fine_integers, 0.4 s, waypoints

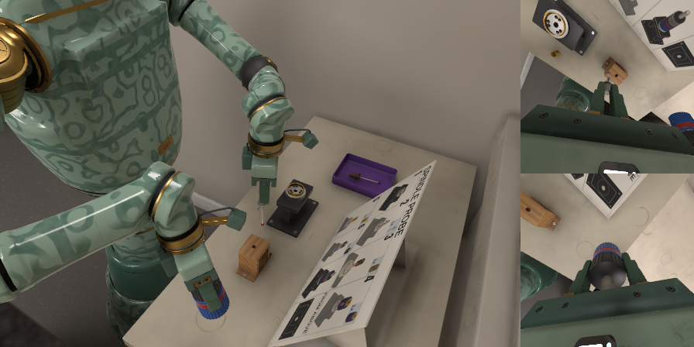R 394 -285 190, 25 -3 -97, 67 -72 20, 52. L 407 -47 200, 0 -1 -100, 28 -96 1, 11. Base. Camera 587 -574 755, -25 70 -67, 94 35 1
39406,-28513,18979,27810,11227,3416,5152,40730,-4686,20012,30954,4504,-19,1061,0,0,0

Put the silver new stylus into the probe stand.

39395,-28479,19056,27808,11251,3405,4143,44269,10049,20097,31364,-3263,-383,662,10,-16,0
